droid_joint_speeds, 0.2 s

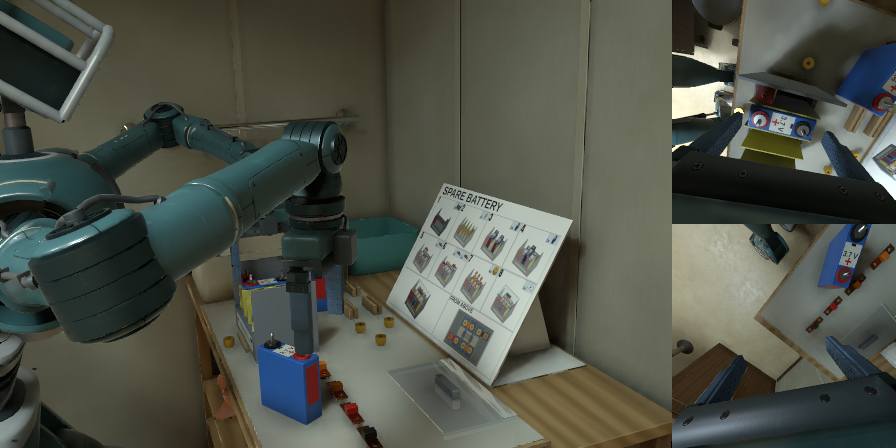R joints 124 74 -107 117 -74 101 -100, 366 -334 1002, -1 0 -100, 60 80 -1, 110. L joints 117 41 -116 112 106 -76 -24, 416 166 922, 0 0 -100, 100 2 0, 110. Torso joints 322. Base. Camera 158 -999 1289, 32 92 -23, 94 -34 -5

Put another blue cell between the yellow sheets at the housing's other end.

[0.00, 0.00, 0.00, 0.00, 0.00, 0.00, 0.00, 0.00, 0.16, 0.04, 0.06, -0.52, 0.25, -0.31, 0.58, 0.00, 0.000, 0.000, 0.000, 0.00]
